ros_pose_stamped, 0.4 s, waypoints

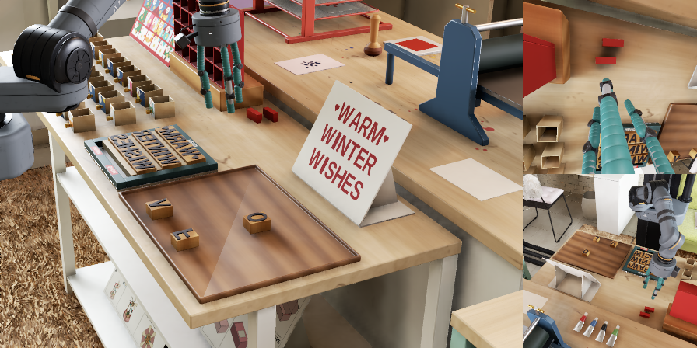R 627 171 62, 8 -9 -99, 76 -63 12, 63. Base. Camera -115 -1456 766, 41 80 -44, 89 -45 1
pose: {position: {x: 0.6270, y: 0.1706, z: 0.0622}, orientation: {x: 0.904, y: 0.423, z: 0.016, w: 0.058}}
gripper: {position: 0.0625}
base: {forward: 0.0000, left: 0.0000, turn_left: 0.000}

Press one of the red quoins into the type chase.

pose: {position: {x: 0.7027, y: 0.1725, z: 0.0619}, orientation: {x: 0.721, y: 0.687, z: 0.061, w: 0.062}}
